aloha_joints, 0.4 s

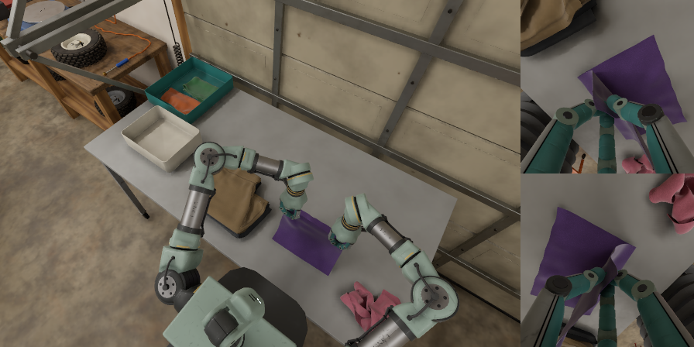R joints 115 24 -108 96 -95 100 35, 480 -98 961, -8 0 -100, -100 0 8, 0, tips 0 -12 148, 4 2 149, -5 3 149. L joints 120 23 -116 96 -87 92 35, 480 105 962, -8 0 -100, 100 0 -8, 1, tips 0 8 148, 1 -6 146, -9 -5 148. Torso joints 270. Base. Camera 17 -99 1959, 45 33 -83, 59 -81 0
[2.096, 0.406, -2.028, 1.683, -1.515, 1.606, 0.609, 0.00, 0.000, 0.008, 0.148, 0.001, -0.006, 0.146, -0.009, -0.005, 0.148, 2.002, 0.421, -1.882, 1.675, -1.660, 1.741, 0.617, 0.00, 0.000, -0.012, 0.148, 0.004, 0.002, 0.149, -0.005, 0.003, 0.149, 0.270, 0.000, 0.000, 0.000]

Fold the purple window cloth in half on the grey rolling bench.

[1.956, 0.290, -2.090, 1.338, -1.462, 1.724, 0.319, 0.00, 0.000, -0.005, 0.141, -0.007, 0.004, 0.139, 0.006, 0.004, 0.139, 1.888, 0.307, -1.958, 1.331, -1.603, 1.826, 0.331, 0.01, 0.000, 0.000, 0.142, -0.012, -0.007, 0.139, 0.011, -0.006, 0.138, 0.270, 0.000, 0.000, 0.000]
